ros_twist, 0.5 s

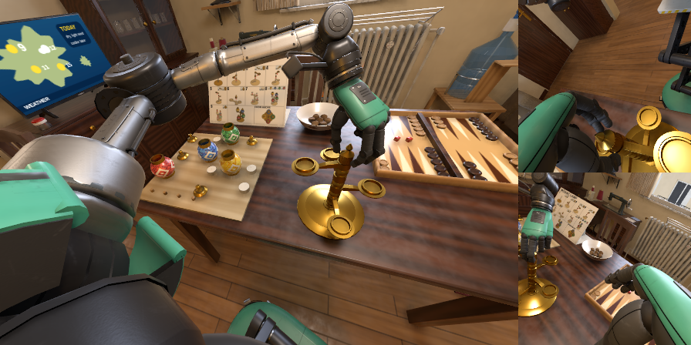R 512 -229 346, -10 37 -92, 73 66 19, 96, tips 15 -12 123, 21 106 124, 4 106 125, -13 107 122, -28 104 102. L 477 82 220, 0 0 -100, 38 92 0, 35, tips 15 -22 124, 24 -72 125, 6 -72 126, -10 -41 61, -22 -40 55. Base. Head 35 37. Camera 154 50 476, 52 46 -72, 57 -81 -11

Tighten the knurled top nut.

right_twist: {linear: {x: 0.000, y: 0.000, z: 0.000}, angular: {x: 0.00, y: 0.00, z: 0.00}}
right_gripper: {position: 0.096}
right_thumb: {thumb_x: 0.000, thumb_y: 0.000, thumb_z: 0.000}
right_index: {index_x: 0.000, index_y: 0.000, index_z: 0.000}
right_middle: {middle_x: 0.000, middle_y: 0.000, middle_z: 0.000}
right_ring: {ring_x: 0.000, ring_y: 0.000, ring_z: 0.000}
right_little: {little_x: 0.000, little_y: 0.000, little_z: 0.000}
left_twist: {linear: {x: -0.001, y: 0.002, z: -0.001}, angular: {x: 0.01, y: -0.01, z: 1.57}}
left_gripper: {position: 0.036}
left_thumb: {thumb_x: 0.000, thumb_y: 0.000, thumb_z: 0.000}
left_index: {index_x: 0.000, index_y: 0.000, index_z: 0.000}
left_middle: {middle_x: 0.000, middle_y: 0.000, middle_z: 0.000}
left_ring: {ring_x: 0.000, ring_y: 0.000, ring_z: 0.002}
left_little: {little_x: 0.000, little_y: -0.001, little_z: 0.006}
cmd_vel: {linear: {x: 0.000, y: 0.000}, angular: {z: 0.000}}
head: {pan: 0.00, tilt: 0.00}
